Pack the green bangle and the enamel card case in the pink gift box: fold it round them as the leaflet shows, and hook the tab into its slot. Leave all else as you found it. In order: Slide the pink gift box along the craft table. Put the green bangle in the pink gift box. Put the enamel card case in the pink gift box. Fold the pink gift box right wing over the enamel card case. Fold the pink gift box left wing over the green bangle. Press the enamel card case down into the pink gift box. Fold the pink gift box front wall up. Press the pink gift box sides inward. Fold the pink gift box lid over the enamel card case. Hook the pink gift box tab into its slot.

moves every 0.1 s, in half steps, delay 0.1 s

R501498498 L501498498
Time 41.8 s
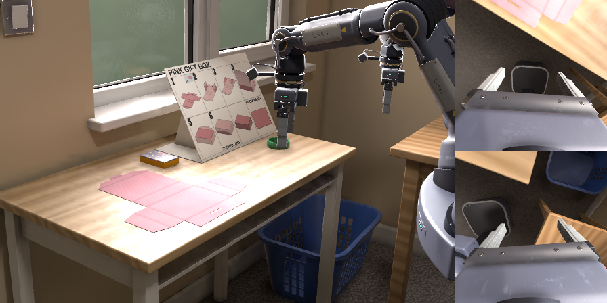C520 R633624707499600500523500597110e667526648 L541614588499600500523500597110e592535532

B502502498
B508507494
B516513487
B525520481
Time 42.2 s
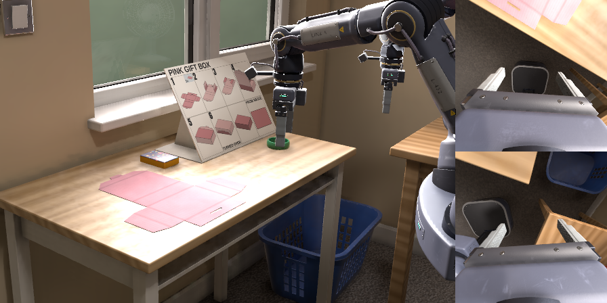C520 R632624707499600500524500597110e666526648 L539613589499600500525500597110e590535532

B532527475
B539532470
B546537464
L501500498 B551540460
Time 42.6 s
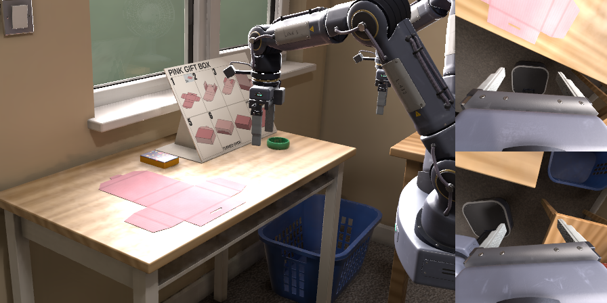C520 R627624701499600500532500595110e657526641 L525613590499600500532500595110e574535531

B553543458
B555544457
B558546455
B557545456
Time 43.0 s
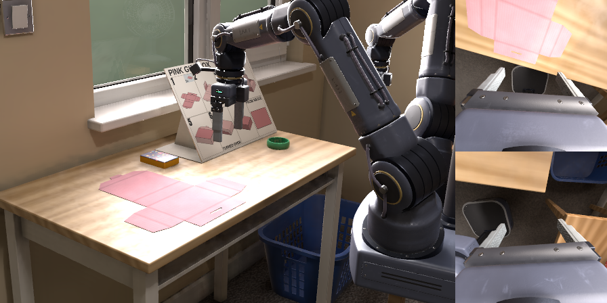C520 R618624693499600500543500590110e641526631 L504613596499600500543500590110e546535531

B553542459
B551541460
B545536465
B540533468
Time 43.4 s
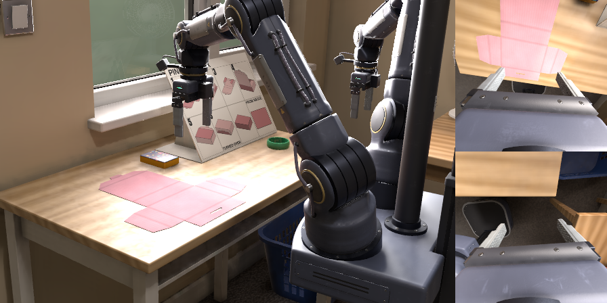C520 R608624687499600500553500585110e624526622 L483614603500600500553500585110e517535534

B534527473
B526521479
B517514487
B508507494
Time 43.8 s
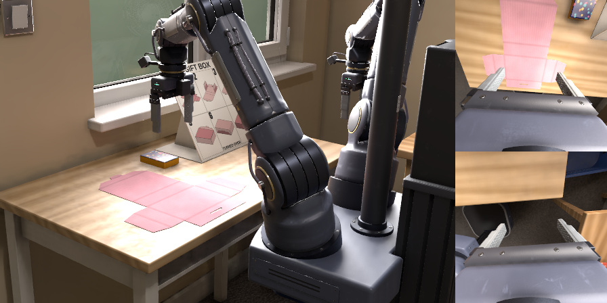C520 R601624684500600500559500581110e612526617 L471614609500600500559500581110e498535538

hold
hold
hold
hold
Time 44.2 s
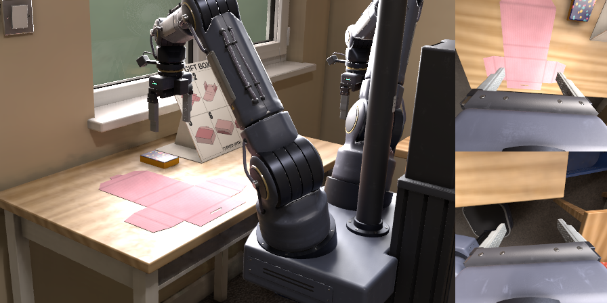C520 R601624684499600500559500580110e610526616 L470613610500600500560500580110e496535539

R499498497
hold
hold
R484504507 L500508496
R468510515 L498518495
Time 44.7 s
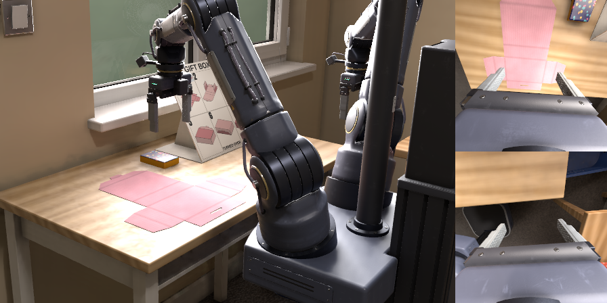C520 R601624684499600500559500580110e610526617 L470614610500600500559500580110e496535539

R453516524 L494526493
R446520526 L494530493
R439524529 L492534493
R431528532 L493540491
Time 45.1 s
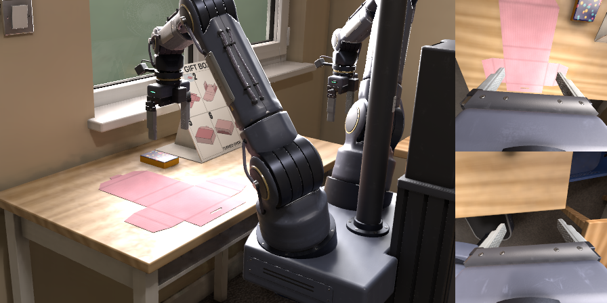C520 R591628689500600500559500580110e608528623 L469619609500600500560500580110e495536539

R427528535 L490542492
R426528534 L491542490
R422530537 L491544490
R423530540 L491544490
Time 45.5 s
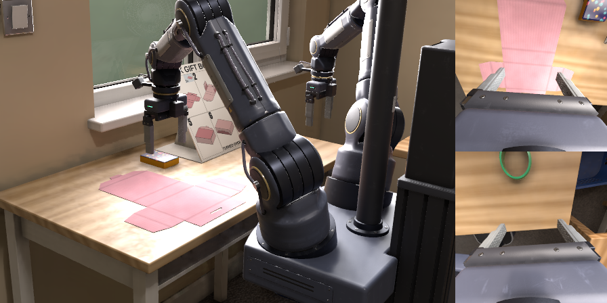C520 R576635697500600500559500580110e602534634 L467628608500600500559500580110e493538541

R425528541 L492542493
R428526538 L492540493
R437522533 L492536493
R442518530 L492534493
